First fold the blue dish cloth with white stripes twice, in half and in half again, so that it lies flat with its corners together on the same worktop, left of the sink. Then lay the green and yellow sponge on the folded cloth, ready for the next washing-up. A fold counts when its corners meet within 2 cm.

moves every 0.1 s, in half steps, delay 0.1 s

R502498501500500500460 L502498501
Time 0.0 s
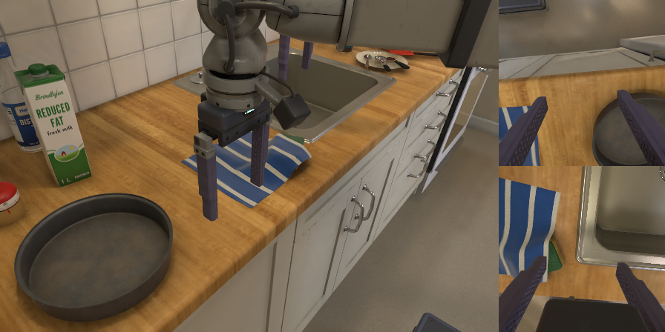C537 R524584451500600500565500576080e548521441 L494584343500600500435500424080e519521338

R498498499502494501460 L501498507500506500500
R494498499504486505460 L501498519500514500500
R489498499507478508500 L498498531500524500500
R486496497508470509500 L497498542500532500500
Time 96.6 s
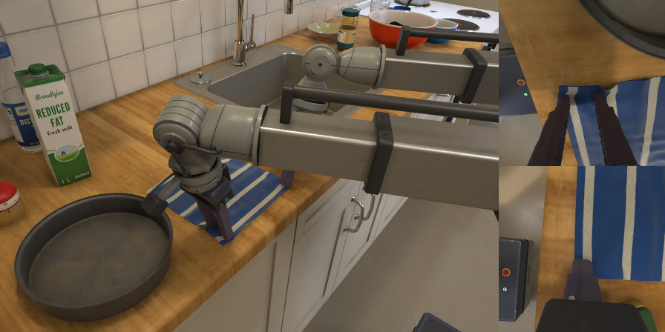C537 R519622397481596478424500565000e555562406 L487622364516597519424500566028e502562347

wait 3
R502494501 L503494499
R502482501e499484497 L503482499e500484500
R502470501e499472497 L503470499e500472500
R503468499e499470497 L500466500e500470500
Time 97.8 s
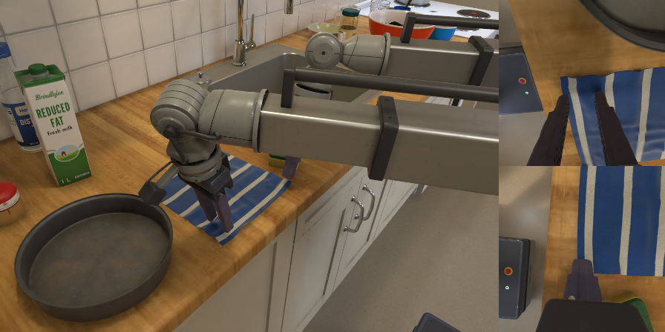C537 R519617397482596479424500565000e555556406 L487617364516597519424500566028e502556347

R491500508504500497528 L493500508496500503500
R479504516508498493500 L485502514493498505500
R466506524512498491500 L476504523491498508500
R460506530513498489500 L471504527487498511500
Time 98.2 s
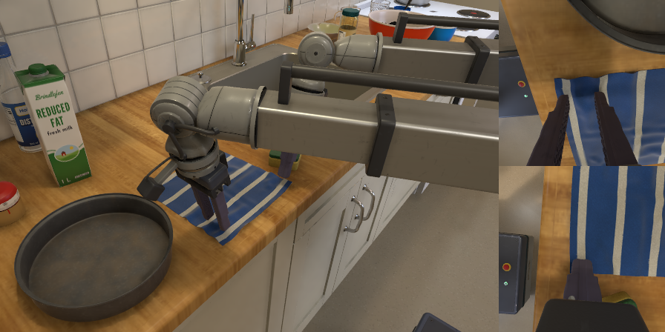C537 R515618400485597483423500564006e549556406 L484618367513598515424500565028e500556351

R455506534516498488500 L469504531487496511500
R454504533516498488500 L469502531487496511500
R454502533514498487500 L469502531487496511500
R455502534514496487500 L472500530486498513500
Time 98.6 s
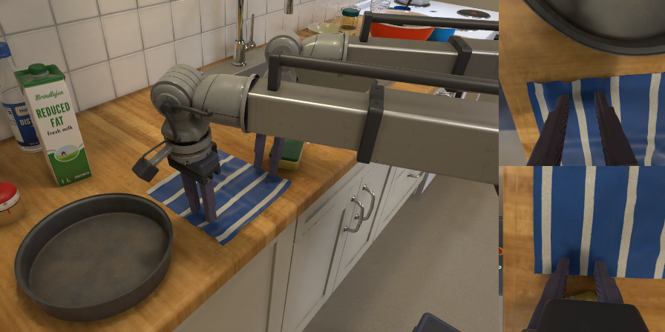C537 R505619406494600493423500563028e534556407 L478619373506600506422501563028e498556361

R462500531513496489500 L475500525489498512500
R469498522511498492500 L480498519491498508500
R484498512 L489496512
hold
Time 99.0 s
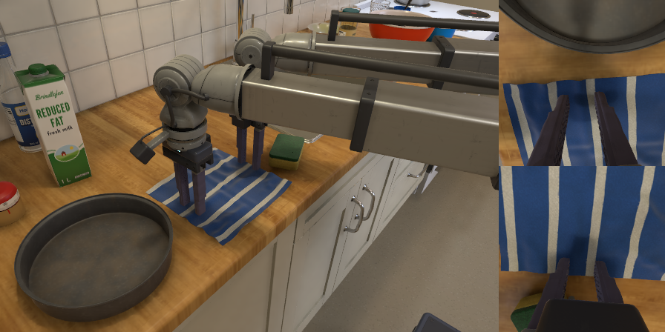C537 R499619411500600500422500562028e524556407 L473619377500600500422501562028e497556368

R502496501500500500500
hold
hold
R502498501 L499496502
L496496503502500501500
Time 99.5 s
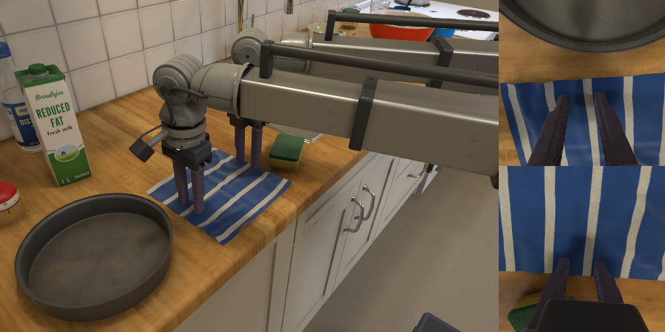C537 R499619411500600500422500562028e524556407 L473619377500600500422500562028e497556368

R501498503 L496496503
hold
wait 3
L503498499
R503500499 L502500501
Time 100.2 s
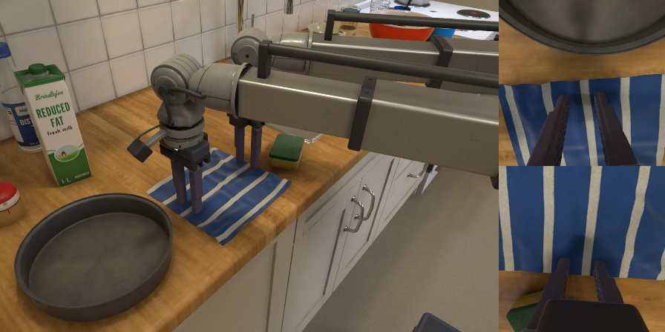C537 R498619411500600500422500562028e524556407 L472619377500600500422500562028e496556368

R503502499 L502502501
R503504499 L502504501
R502506501 L503506499
R502506501 L503506499
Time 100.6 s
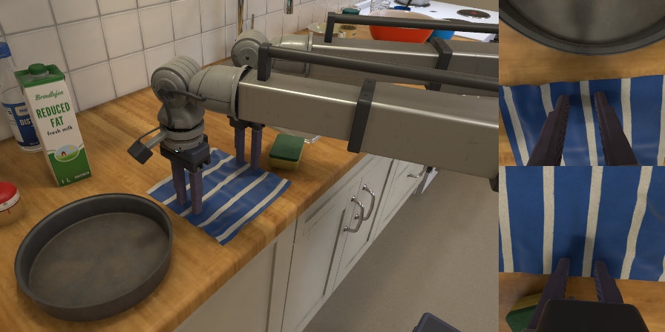C537 R499620411500600500422500562028e524557407 L472620377500600500422500562028e496557368

R502506501 L502506501
R502506501 L502506501
R502508501 L502508501
R502508501 L502508501
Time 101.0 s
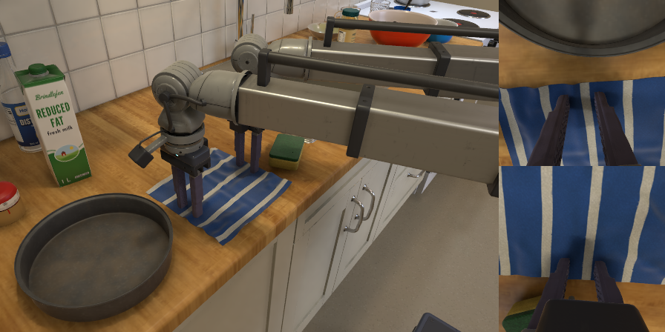C537 R499622411500600500422500562028e524559407 L472622377500600500422500562028e496559368

R503508499 L502508501
R502498501e500500500 L502498501e500500500
hold
R499498502
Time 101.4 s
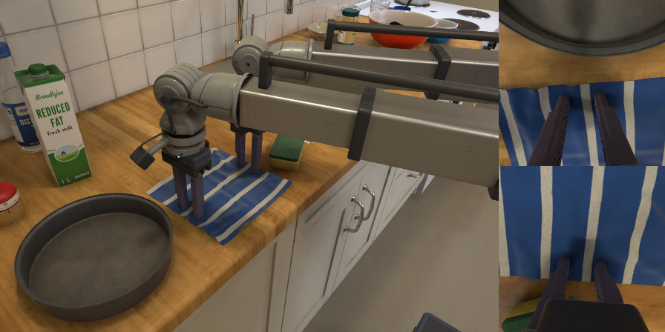C537 R499623411500600500422500562028e524560407 L472623377500600500422500562028e496560368

hold
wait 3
R500500500 L500500500
hold
hold
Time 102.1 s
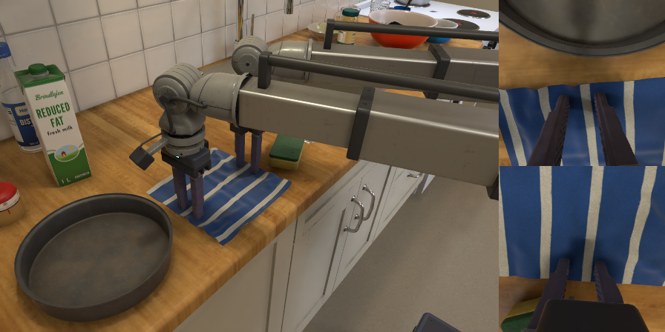C537 R499623411500600500422500562028e524560407 L472623377500600500422500562028e496560368

hold
R500500500500500500490 L500500500500500500490
hold
hold
L499500502
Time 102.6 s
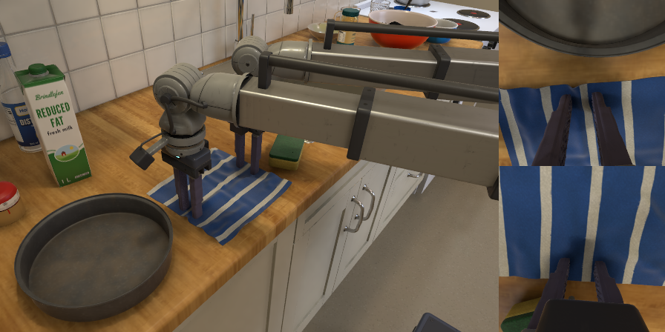C537 R499623411500600500422500562028e523560407 L472623377500600500422500562019e496560368

hold
hold
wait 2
R501500503500500500494 L499500502500500500494
R501500503500500500491 L499500502500500500491
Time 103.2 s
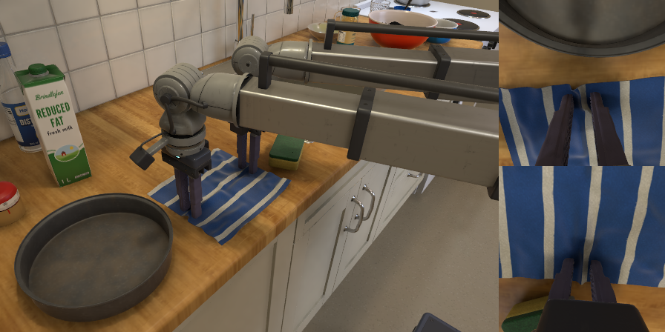C537 R499623411500600500422500562014e524560407 L472623377500600500422500562019e496560368

L498500499
R501500503500500500497
R502500505 L498500499500500500493
L498500499500500500495
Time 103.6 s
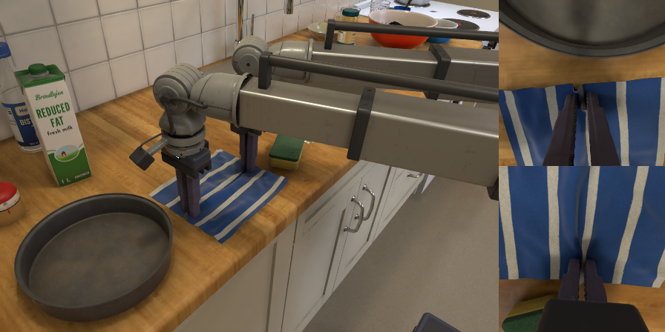C537 R499623411500600500421500562004e524560407 L472623377500600500422500562007e496560368

R501500503
R499500502 L499500502
R497500501
hold
R497500498 L501500503
hold
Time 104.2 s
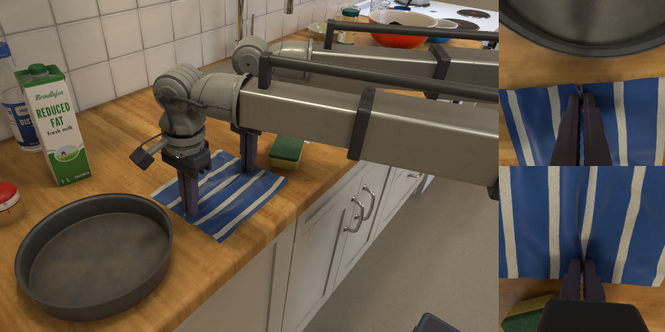C537 R499623411500600500422500562003e524560407 L472623377500600500422500562003e496560368

hold
hold
R498500499505500507500 L500498504508500507500
R497498501512500516500 L498498503514500515500
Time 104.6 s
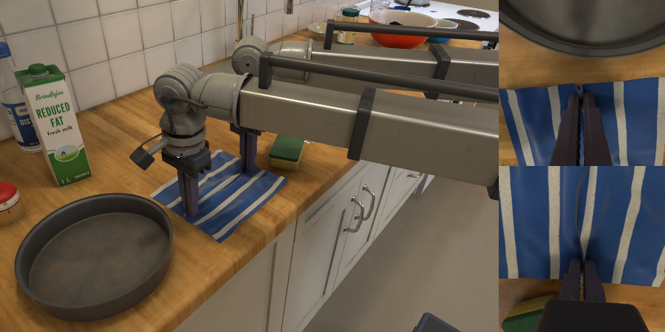C537 R499623411499600502422498562003e524560407 L472623377498600501422498562003e497560368

R495494502518500524500 L497494505519500522500
R492488507523500529500 L493488508523500529500
R487482511523500532495 L488482509526500531500
R486474513525500533500 L487472511525500533500
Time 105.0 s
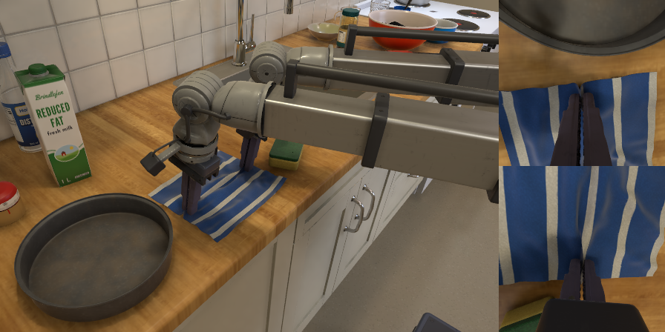C537 R497621412481597516424475560003e534560400 L471621378481597516424475560002e507560360

R485466514525500533500 L485466514525500533500
R484462516525500533500 L483462518525500533500
R480456519525500533500 L478456519526500531500
R476452518526500531500 L474452522526500531500
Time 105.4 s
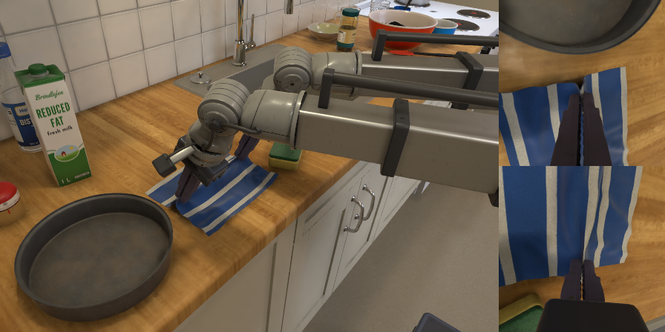C537 R493615415460586531432450554002e543560394 L467615381460586532432449553002e516560354

R473448524526500531500 L472448525523500532500
R469442526525500533500 L473442528523500532500
R469438531523500532500 L470438529523500532500
R469438531524500530500 L468436528524500530500
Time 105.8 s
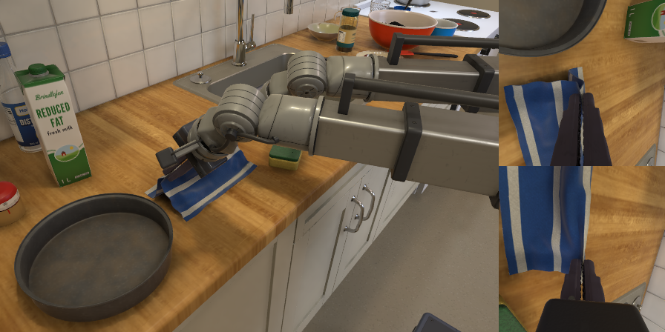C537 R488605419446572543444431545002e547560391 L462606386446572543444431545002e519560352

R467438530523500529500 L465438529524500527500
R466438527522500526500 L466438527522500526500
R466438527520500525500 L466438527520500525500
R469440526518500524500 L469440526518500524500
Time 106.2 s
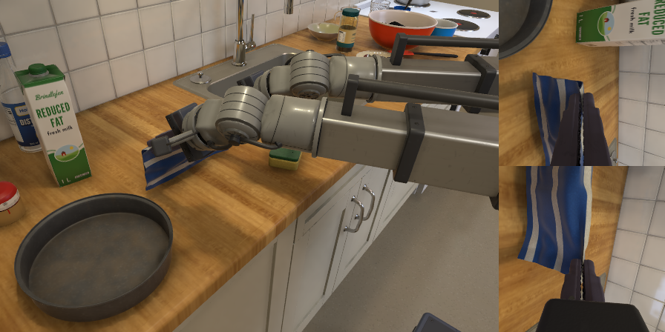C537 R480593426433551553460414532002e547560391 L454593391433551553460414531002e520560351

R474446522516500521500 L476446523516500521500
R479456518513500517500 L482456520513500517500
R489472512 L491472511
hold
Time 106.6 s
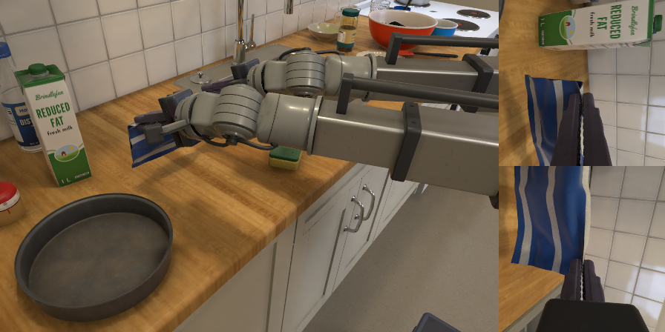C537 R475585429428539557469408524002e546560392 L449585395428539557469408524002e519560352

L502494501501500503500
hold
R502496501500500500500
hold
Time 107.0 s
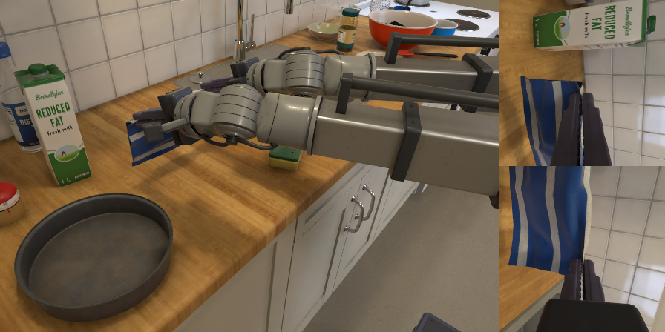C537 R475584429428538557470408524002e546560392 L449584395427538557470407524002e519560352

hold
hold
hold
hold
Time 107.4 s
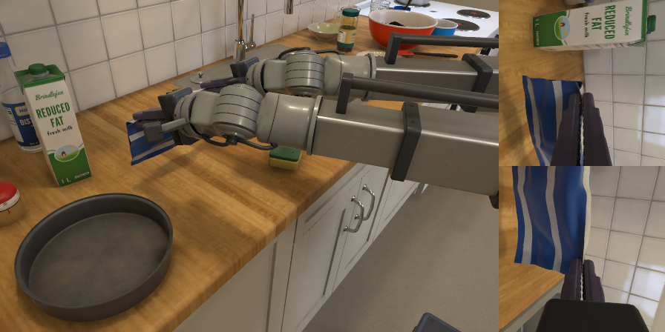C537 R475584429427538557470407523002e546560392 L449584395427538557471407524002e519560352

hold
hold
hold
hold
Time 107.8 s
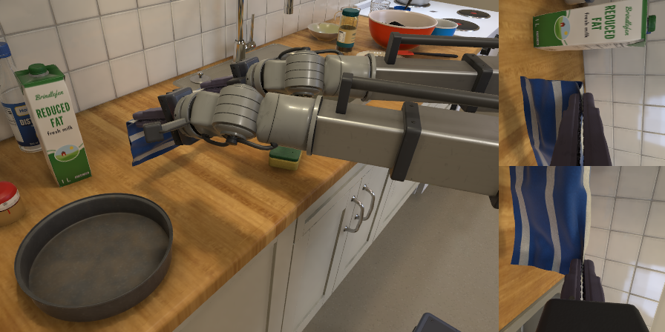C537 R475584429428538557470407523002e546560392 L449584395427538557470407524002e519560352

hold
hold
L502498501500500500500
hold
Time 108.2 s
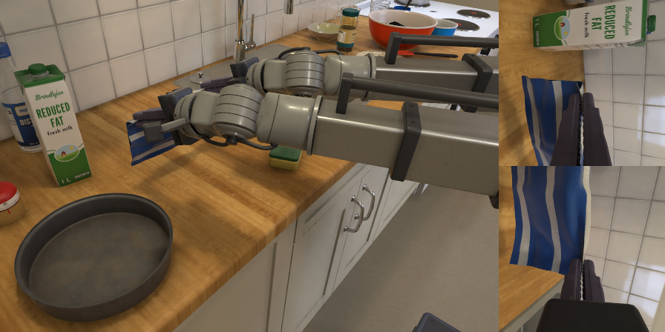C537 R475584429428538557470407523002e546560392 L449584395427538557470407524002e519560352

hold
hold
hold
hold
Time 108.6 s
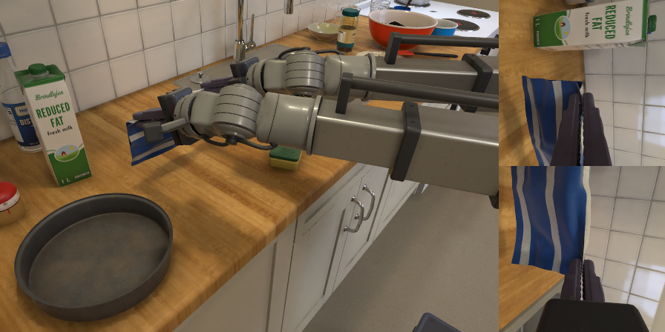C537 R475584429428538557470407523002e546560392 L449584395427538557470407524002e519560352

hold
R503502499 L502502501
R503516499e500520500 L502516501e500520500
R502534501e500536500 L502534501e500536500
R502548501e499546502 L502546501e500546500
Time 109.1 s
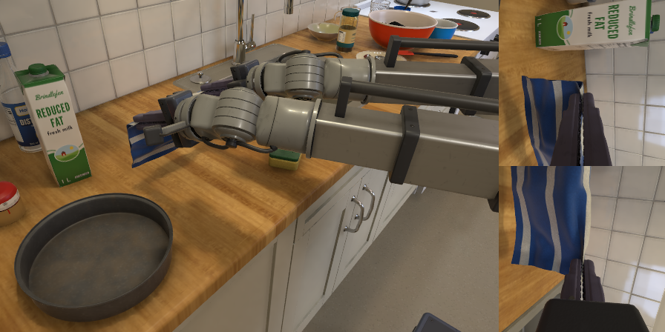C537 R475587429428538557470408524002e546561392 L449587395427538557470407524002e519561352

R502548501e499550502 L502548501e500550500
R502538501e500544500 L502540501e500544500
R502522501e500526500 L502522501e500526500
hold
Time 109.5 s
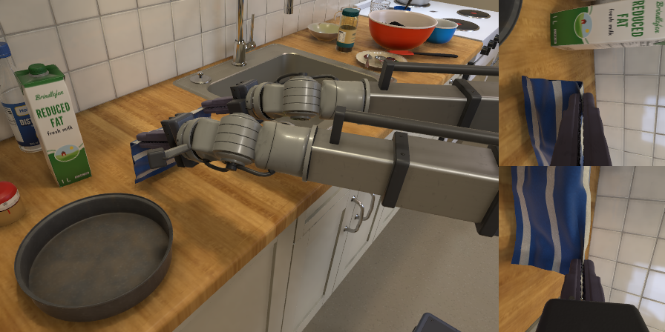C537 R475596429427538557470407523002e546572392 L449596395427538557470407524002e519572352

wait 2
L503498499
hold
R503498499 L504500500
R510504494498500499500 L509506496497500496500
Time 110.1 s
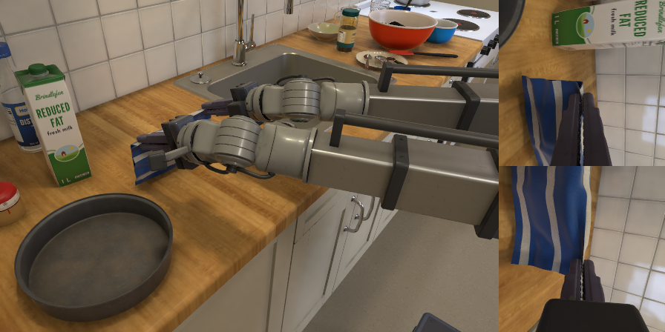C537 R475596429428538557470408524002e546572392 L449596395427538557470408524002e519572352

R519512487496500495500 L518514489496500495500
R530514480494500494500 L528516479495500493500
R535514474494500494500 L538514473495500493500
R540514470494500494500 L540512470495500493500
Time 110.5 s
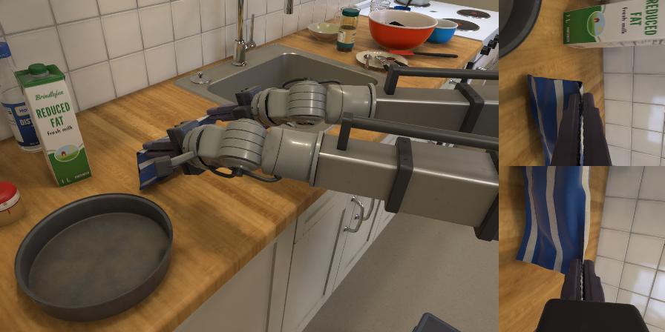C537 R479599426429542556468409526002e548572390 L453599392429542556467409526002e521572351

R542514471495500493500 L540514470492500493500
R539514472495500493500 L539514472492500493500
R537516471493500492500 L539514472493500492500
R537518471492500491500 L538516473493500492500
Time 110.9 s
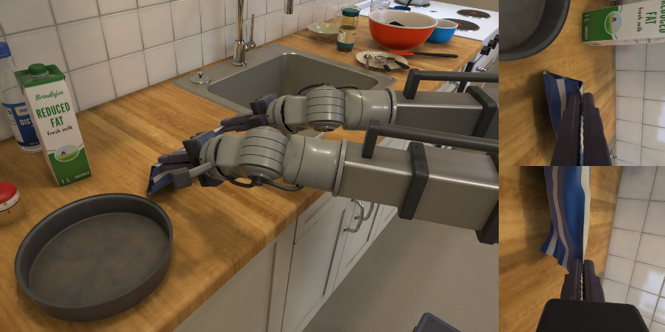C537 R488602420431548554463412530002e556572385 L462603386431548554462412530002e529572345

R536522472492500491500 L535522474492500489500
R534530476489500487500 L535530474489500487500
R528532479489500487500 L530532476489500487500
R517522487492500491500 L520522486492500491500
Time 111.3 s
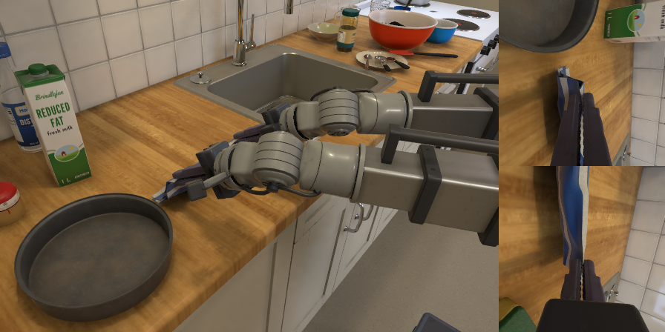C537 R494607415435556551456417535002e559572383 L468607381435556551456417535002e533572343

R507508495
hold
hold
hold
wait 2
